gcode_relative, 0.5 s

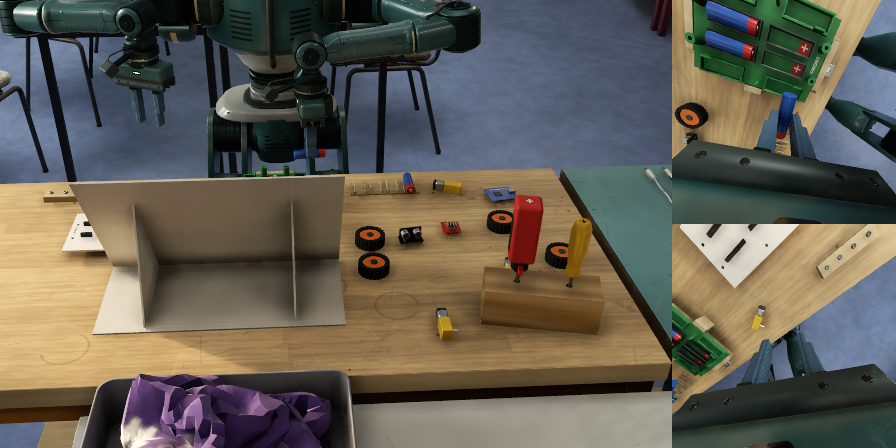R 321 -251 172, 0 0 -100, -43 -91 0, 35. L 369 75 116, 0 0 -100, -100 -8 0, 17. Base. Camera 1807 39 844, -84 5 -54, 6 100 0

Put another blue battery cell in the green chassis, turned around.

T2 G91 G1 X2.6 Y-13.0 Z-0.2 A0.2 B0.0 C12.0 S13.6
